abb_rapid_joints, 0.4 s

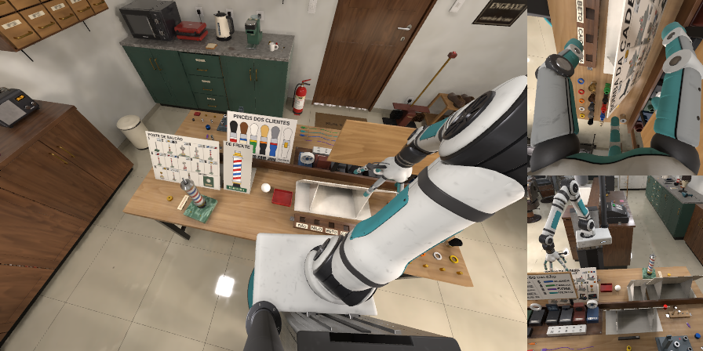R joints 40 13 120 0 47 13, 397 -280 304, -1 1 -100, 60 -80 -1, 141, tips 0 -80 150, 93 -30 143, 45 62 150, -46 64 150, -93 -30 143. Torso joints 804. Base. Camera 11 188 937, 54 2 -84, 3 -100 0
MoveAbsJ [39.7,13.3,120.1,-0.1,47.2,13.3], vmax, fine, tool0;
g_MoveTo 141.0;
Set_thumb [0.0,-80.0,149.6];
Set_index [93.3,-30.4,142.7];
Set_middle [45.1,62.1,149.6];
Set_ring [-46.3,63.6,149.7];
Set_little [-93.2,-30.3,142.8];
Set_torso [803.7];
Set_base [0.0,0.0,0.0];

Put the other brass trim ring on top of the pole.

g_MoveTo 158.1;
Set_thumb [0.0,-90.7,146.8];
Set_index [113.1,-36.6,129.0];
Set_middle [52.6,73.1,146.9];
Set_ring [-52.8,72.9,147.2];
Set_little [-111.6,-36.2,129.9];
